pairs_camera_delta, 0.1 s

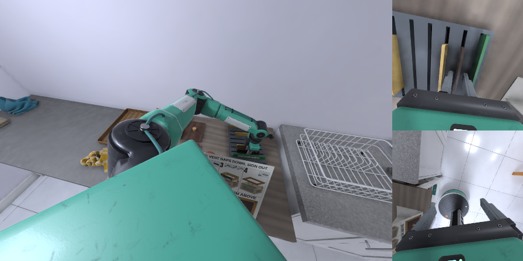R 494 424 232, 0 67 75, 21 73 -65, 110. L 331 133 834, 0 67 74, -12 74 -66, 24. Base. Head 58 48. Camera 750, 0 -67 -75

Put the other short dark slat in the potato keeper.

L: position x=+0 y=+0 z=+0 grip=-24 | base forward=+0 left=+0 turn_left=+0.0 | head pan=-0.1 tilt=+0.0
